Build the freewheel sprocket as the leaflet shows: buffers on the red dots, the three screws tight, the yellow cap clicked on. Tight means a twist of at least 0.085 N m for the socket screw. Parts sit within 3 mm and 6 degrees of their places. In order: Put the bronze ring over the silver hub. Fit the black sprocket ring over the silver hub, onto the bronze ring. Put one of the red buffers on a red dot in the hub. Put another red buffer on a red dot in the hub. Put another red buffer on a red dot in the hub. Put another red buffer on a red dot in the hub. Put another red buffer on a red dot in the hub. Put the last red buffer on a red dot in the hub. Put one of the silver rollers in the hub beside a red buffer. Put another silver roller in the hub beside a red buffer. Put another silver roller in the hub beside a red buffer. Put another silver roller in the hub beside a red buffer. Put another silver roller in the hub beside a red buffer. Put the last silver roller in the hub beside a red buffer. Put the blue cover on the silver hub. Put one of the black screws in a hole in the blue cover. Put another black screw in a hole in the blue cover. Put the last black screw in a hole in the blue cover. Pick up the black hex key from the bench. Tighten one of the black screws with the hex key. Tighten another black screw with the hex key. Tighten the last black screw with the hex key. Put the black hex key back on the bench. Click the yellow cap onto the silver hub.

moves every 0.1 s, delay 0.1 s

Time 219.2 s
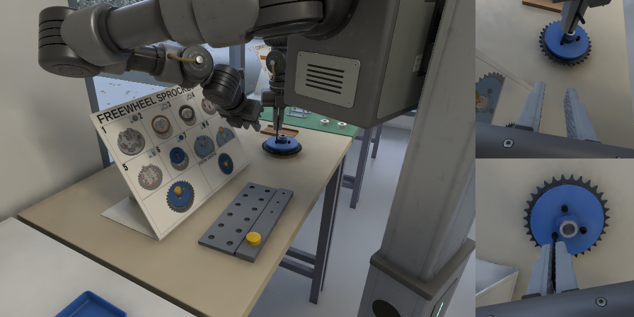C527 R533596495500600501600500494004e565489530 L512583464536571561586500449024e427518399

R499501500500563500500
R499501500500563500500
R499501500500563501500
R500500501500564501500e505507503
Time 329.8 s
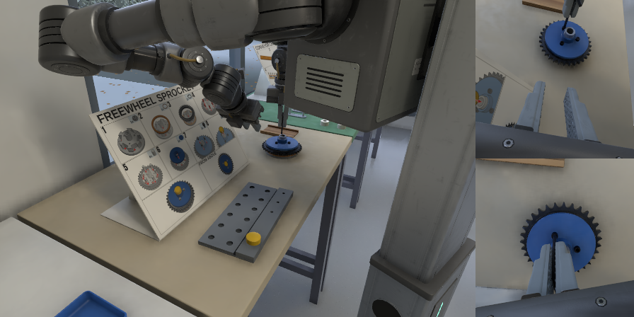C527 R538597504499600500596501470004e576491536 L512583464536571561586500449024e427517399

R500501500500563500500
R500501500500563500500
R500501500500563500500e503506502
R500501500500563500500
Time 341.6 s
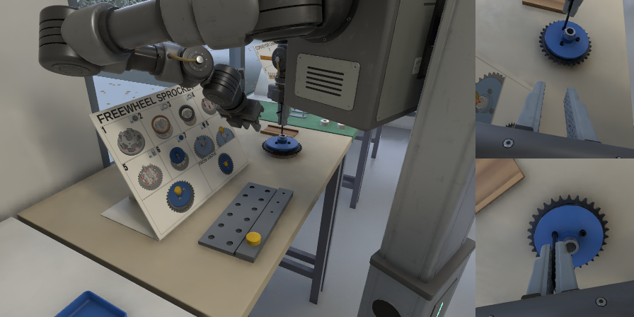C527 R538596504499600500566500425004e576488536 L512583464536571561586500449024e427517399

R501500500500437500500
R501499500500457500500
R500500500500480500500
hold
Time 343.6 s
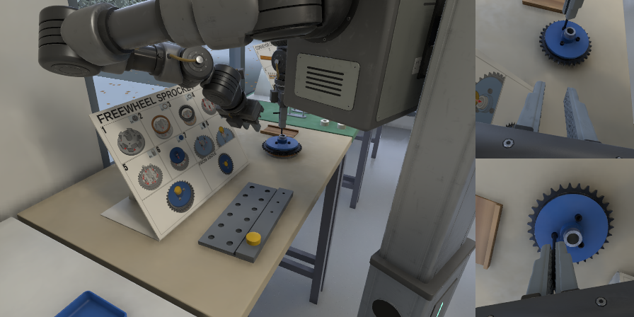C527 R538597504499600500498500400004e578496537 L511583464536571561586500449024e427517399

R501501500500569500500
R501501500500568500500e500508500
R501501500500568500500
R501501500500568500500
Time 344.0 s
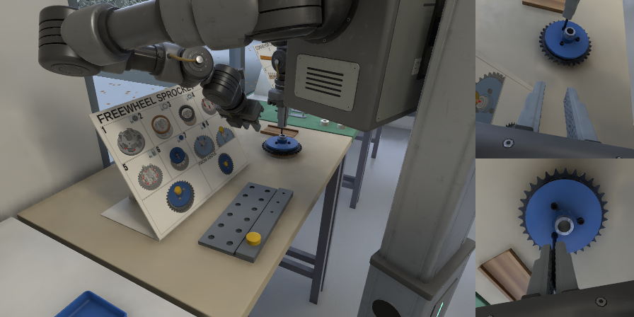C527 R538597504499600501420500439004e579499538 L512583464536571561586500449024e427517399

R501501500500568499500
R501501500499568499500e501508500
R501501500499568500500
R501501500500568500500e499496500
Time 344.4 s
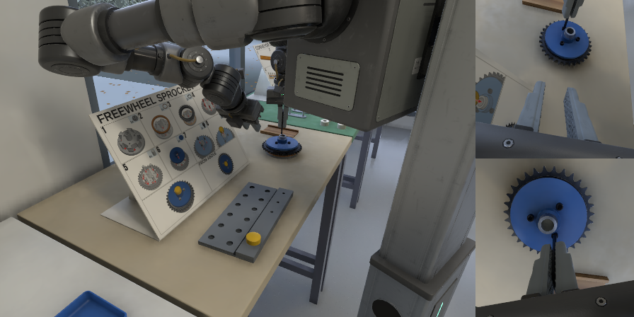C527 R538598504501600501403501523004e580502538 L511583464536571561586500449024e427517399

R501501500500569500500
R501501500500568499500e497497499
R501501500500568499500
R500501500500567500500e500501500
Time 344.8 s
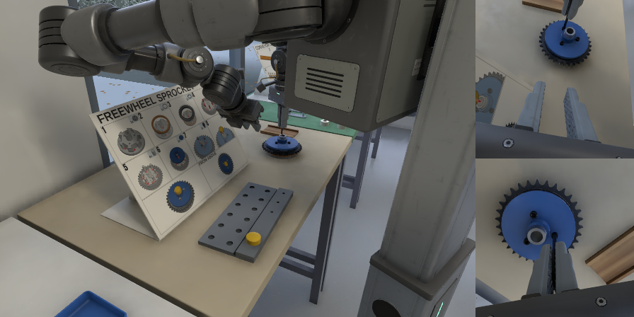C527 R538598504501600500458500591004e580502538 L511583464536571561586500449024e427517399

R501501500500568500500e500499500
R501501500500568500500
R500501500500555500500
R500501500500531500500
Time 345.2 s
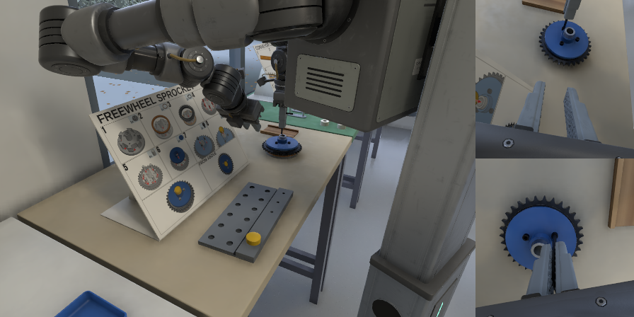C527 R538598504500600499544500590004e581502538 L512583464536571561586500449024e427517399

hold
R500501500500501500500
hold
hold
R500497500500493500500e499493500
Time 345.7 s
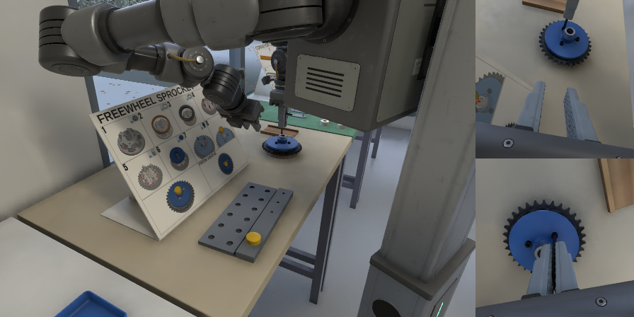C527 R538598504500600499558500581004e581504538 L512583464536571561586500449024e427517399

R501494500500483500500
R501494500500464500500
R500497500500447500500
R500499500500436500500e495491498
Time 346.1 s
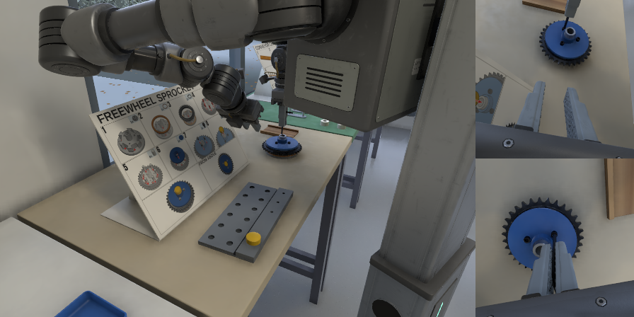C527 R538596504500600499540500592004e581501538 L511583464536571561586500449024e427517399

R500500500500434500500
R500499500500432500500
R500500500500433500500e495491498
R500499500500432500500
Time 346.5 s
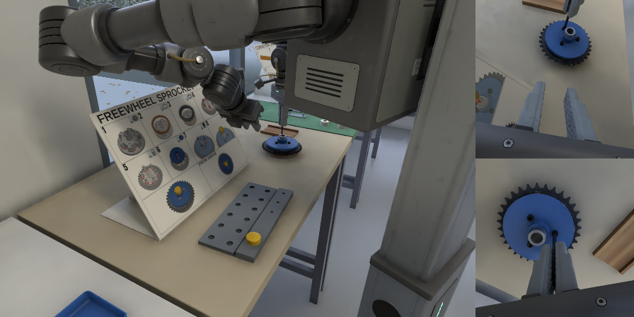C527 R538596504501600500468500595004e579498538 L511583464536571561586500449024e427517399

R500500500500433500500
R500500500500433500500
R499500500500433500500e496491498
R500500500500433500500
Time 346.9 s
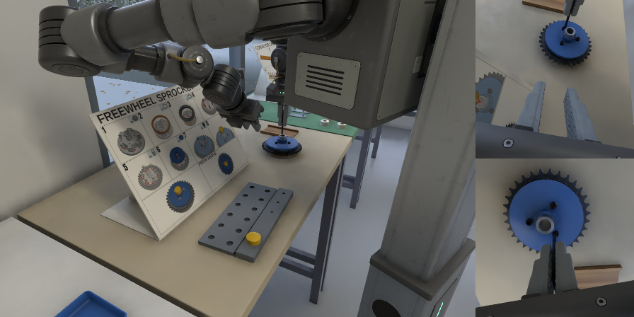C527 R538596504501600501403501524004e578495537 L512583464536571561586500449024e427517399

R500500500500434500500
R500499500500433500500e497491498
R500499500500433501500
R500499500500433501500
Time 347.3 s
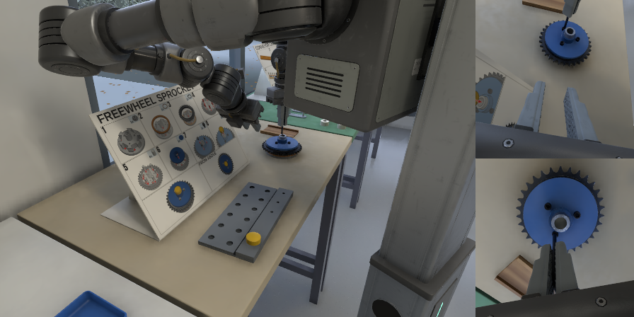C527 R538596504500600501414501450004e576492536 L511583464536571561586500449024e427517399

R500500499500433500500e497491498
R500500500500434500500e499495499
R500500500500433500500e502501501
R500500500500433500500
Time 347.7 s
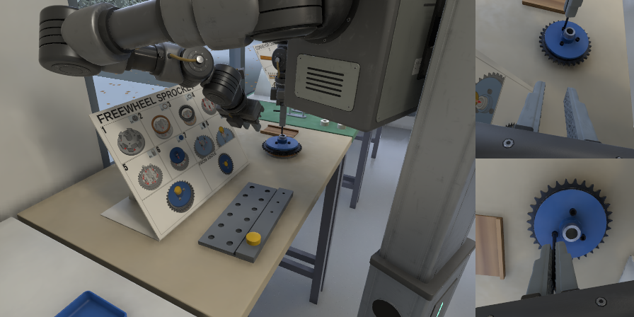C527 R538596504499600501495501400004e575489535 L512583464536571561586500449024e427517399

R500500500500432500500
R500500500500433500500
R500499499500433500500e502503501
R500499499500433500500
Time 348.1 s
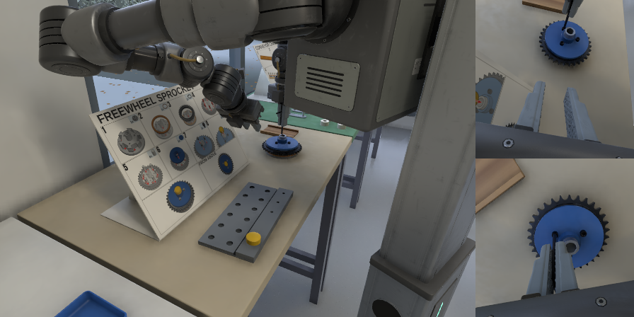C527 R538596504499600500574501433004e576489536 L512583464536571561586500449024e427517399

R501500500500437500500
R501500501500457500500
hold
hold
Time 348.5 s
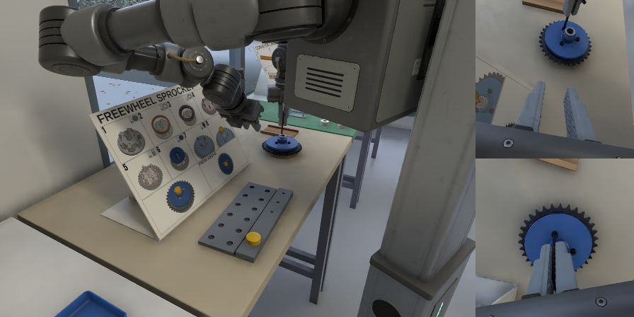C527 R538596504499600499600501504004e576489536 L512583464536571561586500449024e427517399

hold
R500502500
R500503500
R500505500500503500500
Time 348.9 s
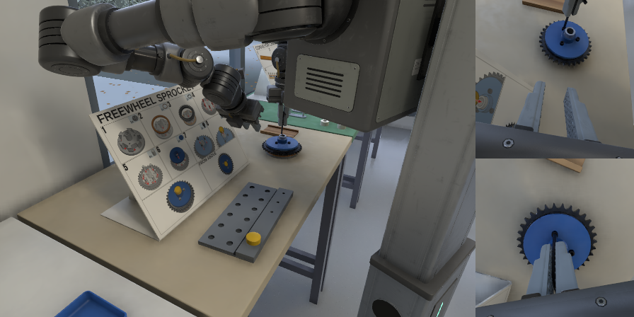C527 R538596504499600499600501508004e576489536 L512583464536571561586500449024e427517399

R500504500500509500500
R500503500500529500500
R500501500500549500500e503505502
R500501500500562500500
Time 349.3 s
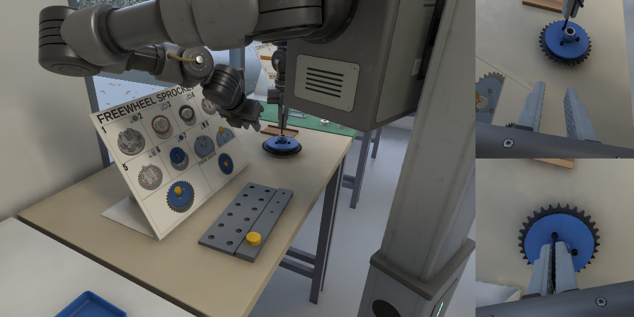C527 R538598504499600499599501485004e576491536 L511583464536571561586500449024e427517399

R500501500500565500500
R500501500500566500500
R500501500500565500500e503507502
R500501500500565500500
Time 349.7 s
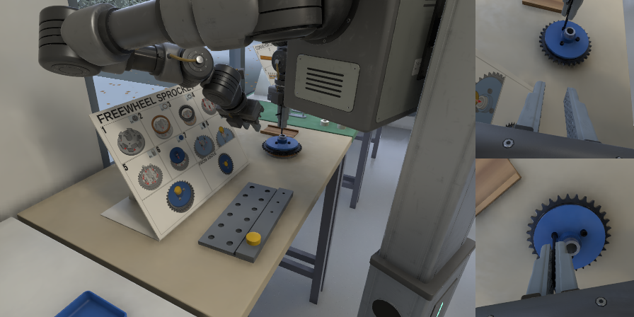C527 R538598504499600500562500422004e577494537 L512583464536571561586500449024e427517399

R500501500500566500500
R500501500500566500500
R501501500500566500500e502509502
R501501500500565500500
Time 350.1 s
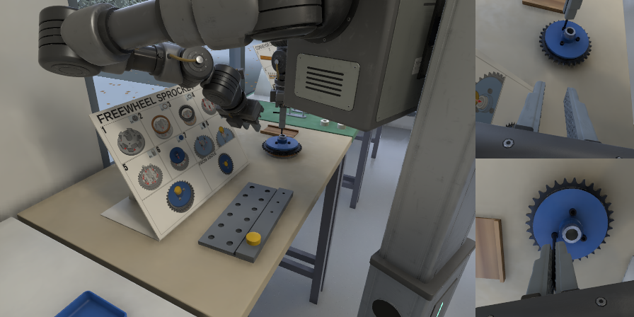C527 R538598504499600501471501404004e578497537 L511583464536571561586500449024e427517399

R501501500500565500500
R501501500500565500500e502508501
R501501500500566500500
R501501500499565500500
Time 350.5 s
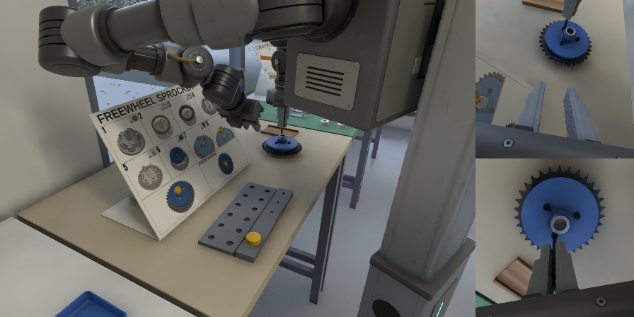C527 R538598504500600501409500459004e579500538 L511583464536571561586500449024e427517399

R501501500499566499500e503508501
R501501500499566499500
R501501500500566499500e497498499
R501501500500565500500e497495499
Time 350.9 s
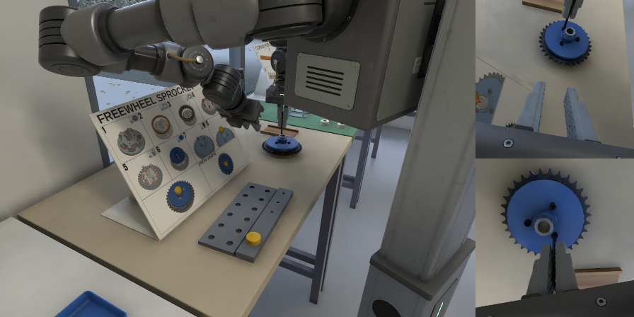C527 R538598504501600500410500543004e580503538 L512583464536571561586500449024e427517399

R501501500500565500500
R501501500500566500500
R500500500500562499500
R500500500500542499500
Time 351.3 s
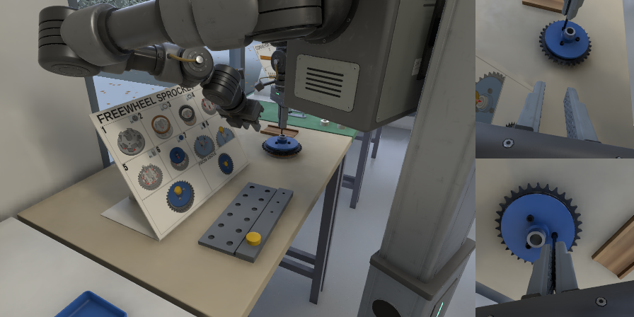C527 R538598504501600500473500596004e581503538 L511583464536571561586500449024e427517399

R500500500500520500500
hold
hold
hold
R500500500500514500500e499497500
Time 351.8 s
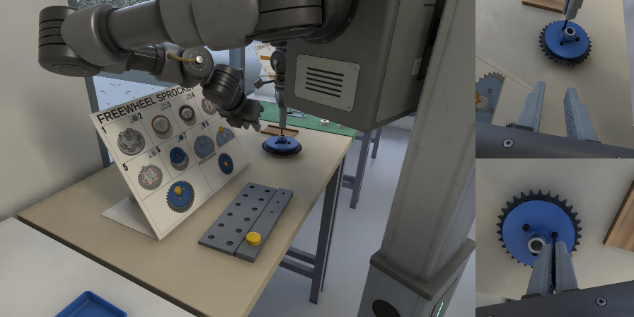C527 R538598504501600499499501600004e581505538 L512583464536571561586500449024e427517399

R500500500500525500500e496489499
R500500500500523500500
hold
hold
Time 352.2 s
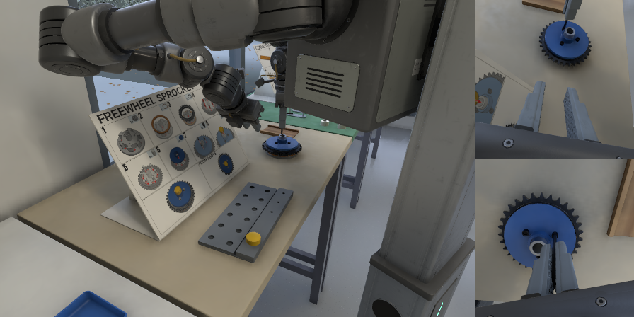C527 R538598504501600499518501598005e580502538 L512583464536571561586500449024e427517399

hold
R500500500501488500500 L506492508
R500499500501476500500 L512485517e509478532
R500489500500478500500 L519480527500501500500
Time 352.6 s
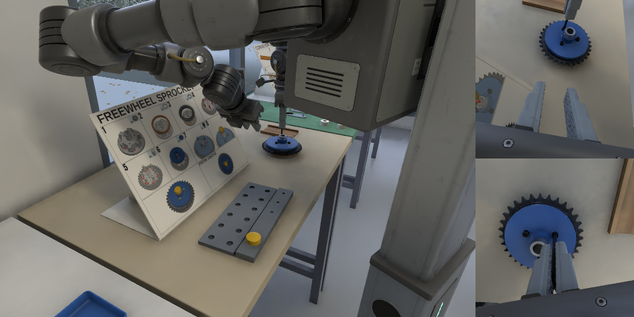C527 R538598504501600499519501598005e580502538 L512582465536571561586500449024e427517400

R500478500499488501500e503479501 L521484530
R499470499498489503500 L518495526
R497470496497480506500 L512506517
R494477492494465509500 L505510507
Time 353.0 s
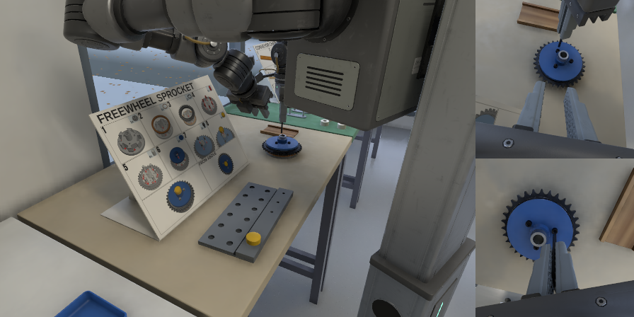C527 R538591504500600499496501600004e581495538 L519576476537571560585500448024e433508416

R492485490491454512500
R492492490490447515500e529502508
R493493491491445517500
R493493491494445521500
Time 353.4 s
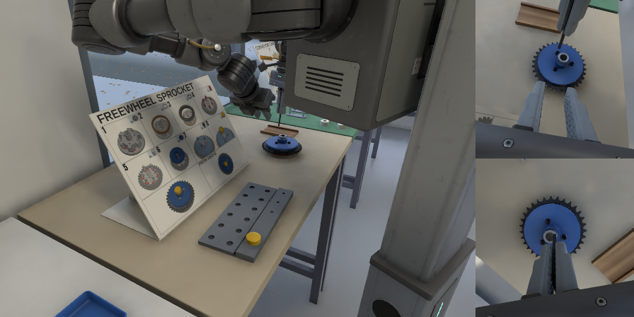C527 R535584501490598486445506583004e590493541 L520579477537571560585500448024e435511418

R492492490496446524500
R492492489497447527500
R492491489498448528500e523507504
R493491490501450531500
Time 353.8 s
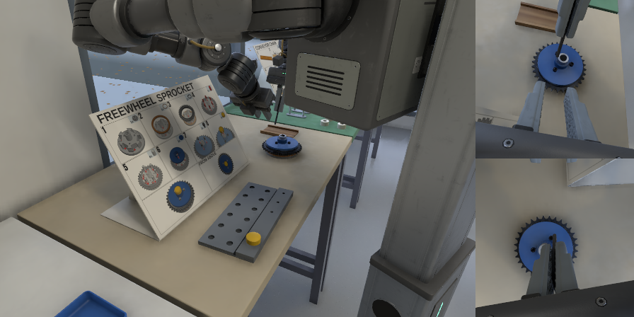C527 R532582497478592467404487526004e600496544 L520579477537571560585500448024e435511418

R492491491503452534500
R493491490504454536500
R493493490504456536500
R493498489504464531500e507511501
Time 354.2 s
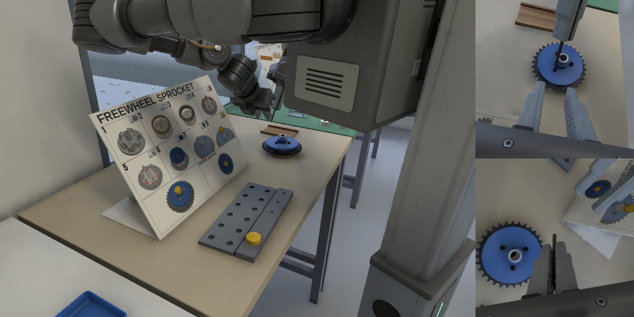C527 R530578493467581451421448466004e608499545 L520579477537571560585500448024e435511418

R492504489503473523500
R493511489502485513500
R494514491
R497511494
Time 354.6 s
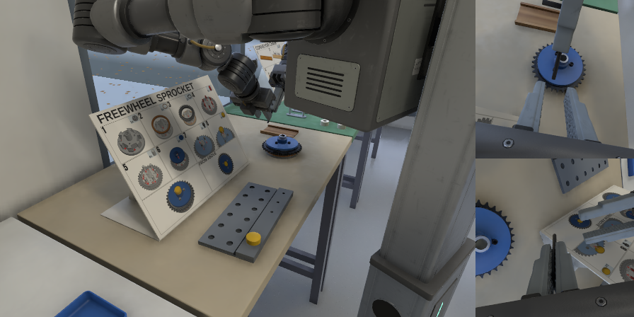C527 R527578490463572441458431441004e609504545 L520579477537571560585500448024e435511418

hold
hold
hold
hold
